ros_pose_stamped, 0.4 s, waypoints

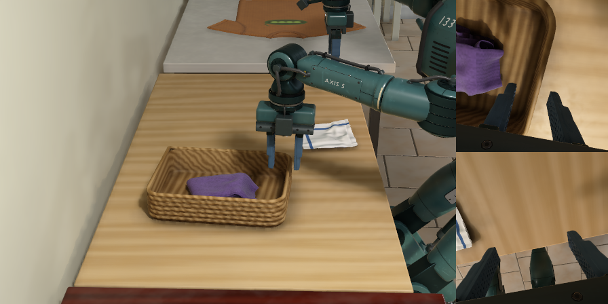R 348 -164 139, -1 0 -100, 0 -100 0, 86. L 482 361 93, 2 0 -100, -99 11 -2, 40. Base. Camera 507 1676 758, 6 -90 -44, -100 -6 -2
right_pose: {position: {x: 0.3483, y: -0.1637, z: 0.1394}, orientation: {x: -1.000, y: 0.000, z: 0.003, w: 0.000}}
right_gripper: {position: 0.0864}
left_pose: {position: {x: 0.4817, y: 0.3608, z: 0.0928}, orientation: {x: -0.667, y: 0.745, z: -0.005, w: 0.008}}
left_gripper: {position: 0.0398}
base: {forward: 0.0000, left: 0.0000, turn_left: 0.000}

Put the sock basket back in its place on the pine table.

right_pose: {position: {x: 0.3486, y: -0.1636, z: 0.1390}, orientation: {x: -1.000, y: 0.000, z: 0.003, w: 0.000}}
left_pose: {position: {x: 0.4827, y: 0.3600, z: 0.0385}, orientation: {x: -0.667, y: 0.745, z: -0.004, w: 0.002}}
base: {forward: 0.0001, left: 0.0002, turn_left: 0.000}
